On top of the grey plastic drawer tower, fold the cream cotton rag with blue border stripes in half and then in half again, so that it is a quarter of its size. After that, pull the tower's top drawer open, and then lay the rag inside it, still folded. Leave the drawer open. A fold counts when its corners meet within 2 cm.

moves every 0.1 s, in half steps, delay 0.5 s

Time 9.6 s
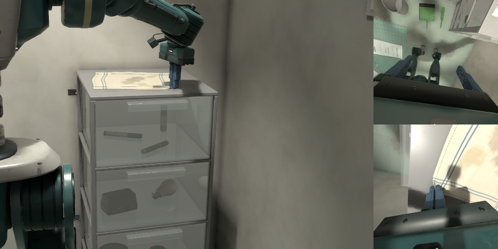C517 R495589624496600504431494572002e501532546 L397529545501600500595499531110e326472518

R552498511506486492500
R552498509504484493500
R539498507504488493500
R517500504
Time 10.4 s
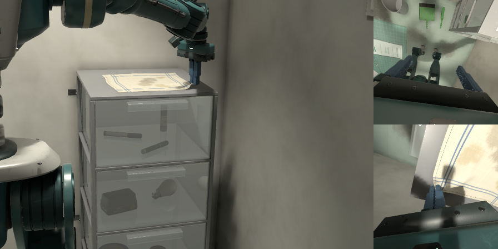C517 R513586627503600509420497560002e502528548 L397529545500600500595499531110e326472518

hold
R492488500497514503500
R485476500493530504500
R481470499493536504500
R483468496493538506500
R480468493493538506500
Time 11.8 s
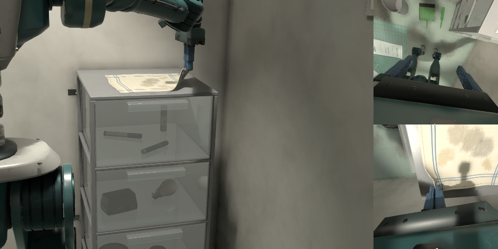C517 R505573625501600502458499591002e500524550 L397529545500600500595500531110e326472518

R433492474501482496500
R445500477500472494500
R458504482500466492500
R468506488499464490500
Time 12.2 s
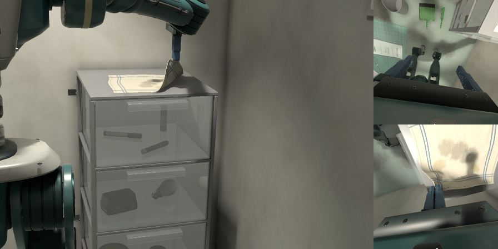C517 R494566620500600500478500598002e504525547 L397529545500600500595500531110e326472518

R475508490499464488500
R479508491498466486500
R483508492498466484500
R486508493496466484500
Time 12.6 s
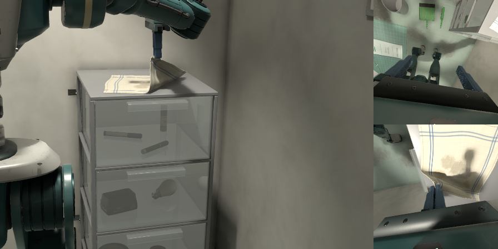C517 R481564615505600501464500593002e505528545 L397529545500600500595500531110e326472518

R486510495496466484500
R488510495497466482500
R491510496497468480500
R491510496497468480500
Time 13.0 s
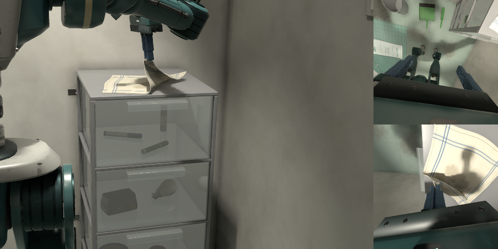C517 R476566612514599503441506581002e504528546 L397529545500600500595500531110e326472518

R489510497497466482500e497492505
R491508496497468482500e499490504
R490508494497468482500
R490510494496468483500
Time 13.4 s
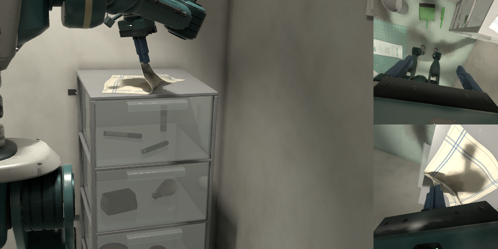C517 R473568611526596506424516563002e502528547 L397529545500600500595500531110e326472518

R491510496496470483500
R493506498499482488500
hold
R500500500500498500500
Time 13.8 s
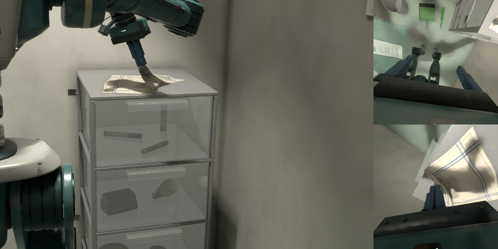C517 R472570610537592512414529543002e501527548 L397529545500600500595500531110e326472518

hold
hold
hold
hold
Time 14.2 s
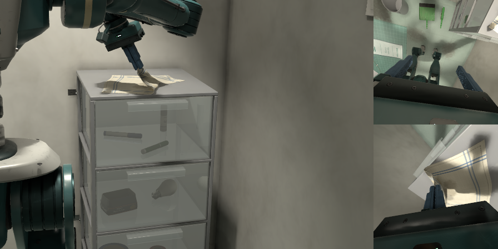C517 R470572609544588517412539527002e501528548 L397529545500600500595500531110e326472518

R493504504493504487500e472496520
R484510508487506474500e445492537
R476512510486506469500e430490543
R477512508486504470500e431488538
R475512506486502470500e428490533
R472514505487500472500e427492529
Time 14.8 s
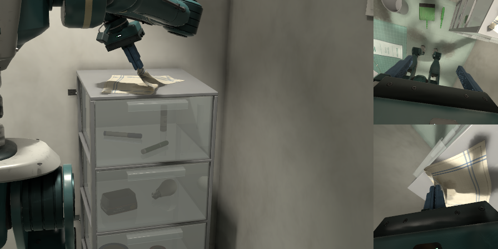C517 R470572609544588517412538526002e501527548 L397529545500600500595500531110e326472518

R466518503488496478500e432494524
R465520499488494485500e444494514
R464522495489492488500e449496511
R466520496492492492500e453496510
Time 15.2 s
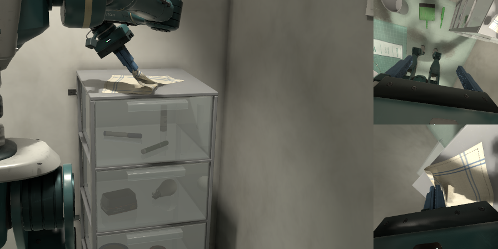C517 R466574611561579507423558525002e488525556 L397529545500600500595500531110e326472518

R479514497495494495500
hold
hold
hold
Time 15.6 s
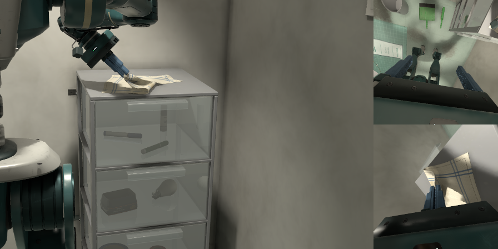C517 R459578612574567502433573518002e473524561 L397529545500600500595500531110e326472518

R484502500496500501500e482494503
R468504498492500500500e462488506
R462506497492498500500e458490505
R467510494492498500500e462494504
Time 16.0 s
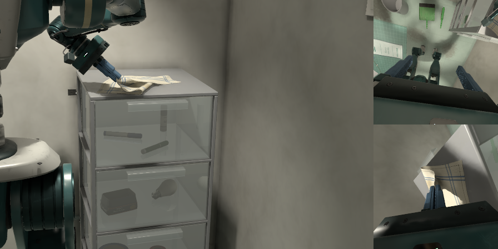C517 R455580611577564502436576512002e467524562 L397529545500600500595500531110e326472518

R472516488492496500500e469494502
R478518485494496500500e481494499
R487512489496498501500e490498501
hold
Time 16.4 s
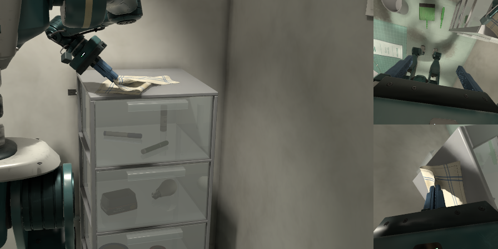C517 R452581611577564500436576510002e463523563 L397529545500600500595500531110e326472518

hold
hold
R502498500500500500510
R504496501500500500512e502488501
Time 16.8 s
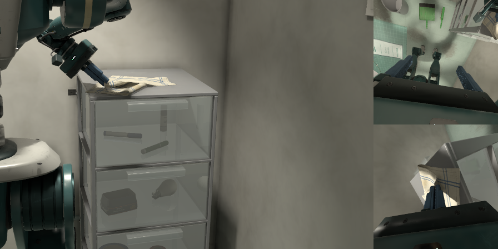C517 R446584609577564499436577504002e456521563 L397529545500600500595500531110e326472518

R504494501e502482501
R500492500e499488502
R492490500e490488502
R480482501e484482500
R469474500e472480503
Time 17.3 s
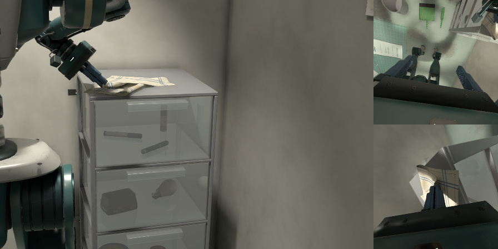C517 R445584608577564498436577503003e456521563 L397529545500600500595500531110e326472518

R467468500500500502505e474472503
R478456502505506511500e503458503
R497446505512514522504e536442505
R523456511513520528500e558448502 Le500500500
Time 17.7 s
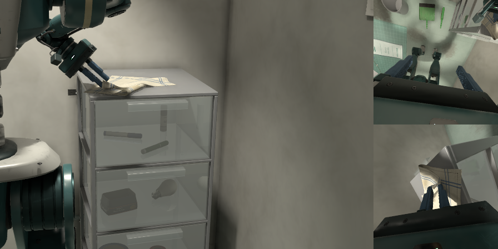C517 R445583608577564498436577503014e455518564 L397529545500600500595500531110e326472518

R542472520513520528500
R559488528513520526500
R568496532515518525505
R572500533515518527500
